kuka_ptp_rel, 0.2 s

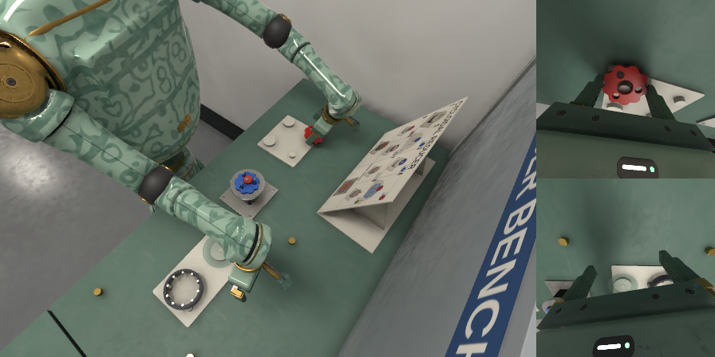R joints 30 -10 14 89 104 148 105, 473 -260 113, 0 0 -100, 0 -100 0, 110. L joints 51 27 -63 58 99 -116 -126, 450 280 27, -33 9 -94, -18 -98 -2, 73. Torso joints 438. Base. Camera 582 -405 806, -22 49 -84, 91 41 -1

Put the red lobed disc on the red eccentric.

L: PTP_REL {A1 0.03, A2 0.03, A3 0.00, A4 0.10, A5 0.08, A6 -0.09, A7 0.11}
L: GRIP(63.2)
